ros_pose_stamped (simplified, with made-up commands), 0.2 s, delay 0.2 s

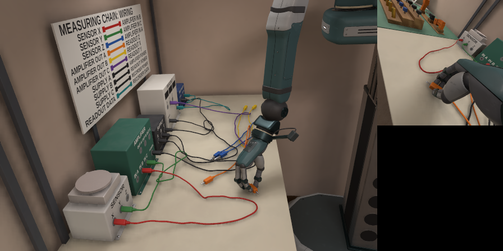R 340 466 15, -14 16 -98, 76 65 0, 8, tips 15 37 123, 23 60 125, 7 60 124. Base. Camera 262 1161 567, 32 -84 -44, -95 -31 -9
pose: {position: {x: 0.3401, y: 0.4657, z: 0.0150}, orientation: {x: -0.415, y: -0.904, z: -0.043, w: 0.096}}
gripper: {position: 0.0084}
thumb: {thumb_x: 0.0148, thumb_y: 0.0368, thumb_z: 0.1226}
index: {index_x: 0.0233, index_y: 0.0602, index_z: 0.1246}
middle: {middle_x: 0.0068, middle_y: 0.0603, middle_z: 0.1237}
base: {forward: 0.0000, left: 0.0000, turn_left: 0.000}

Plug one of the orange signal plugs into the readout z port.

pose: {position: {x: 0.3421, y: 0.4637, z: 0.0372}, orientation: {x: -0.419, y: -0.902, z: -0.043, w: 0.096}}
gripper: {position: 0.0000}
thumb: {thumb_x: 0.0171, thumb_y: 0.0555, thumb_z: 0.1145}
index: {index_x: 0.0219, index_y: 0.0487, index_z: 0.1198}
middle: {middle_x: 0.0061, middle_y: 0.0515, middle_z: 0.1198}
base: {forward: 0.0001, left: 0.0000, turn_left: 0.000}
